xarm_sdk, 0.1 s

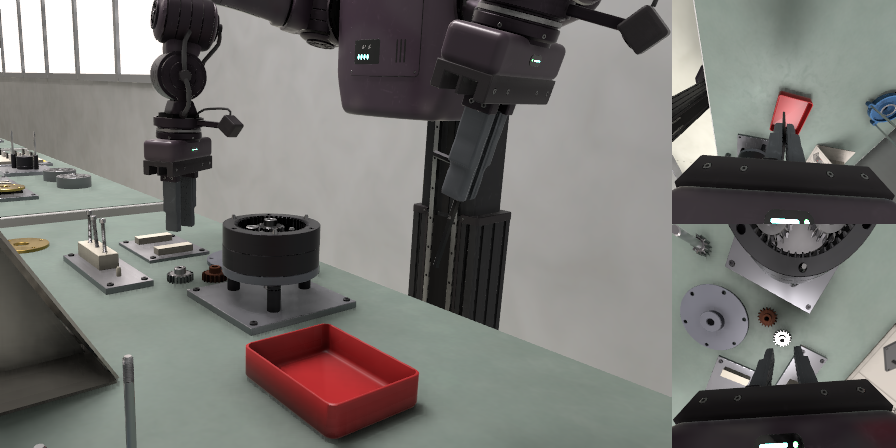R 465 -73 95, 0 0 -100, 84 54 0, 28. L 460 428 222, 4 -26 -97, 99 14 0, 5. Base. Camera 855 725 293, -64 -74 -22, -76 65 4
right.set_servo_cartesian([465.1, -72.6, 95.1, 179.9, 0.2, 122.4])
right.set_gripper_position(213)
left.set_servo_cartesian([459.7, 427.6, 222.3, -179.9, 15.0, 98.3])
left.set_gripper_position(36)
base.move(0.0, 0.0, 0.0)

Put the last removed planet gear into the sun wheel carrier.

right.set_servo_cartesian([466.7, -79.8, 74.5, 180.0, 0.2, 119.5])
right.set_gripper_position(190)
left.set_servo_cartesian([459.6, 427.7, 222.5, -179.9, 15.0, 98.3])
left.set_gripper_position(0)
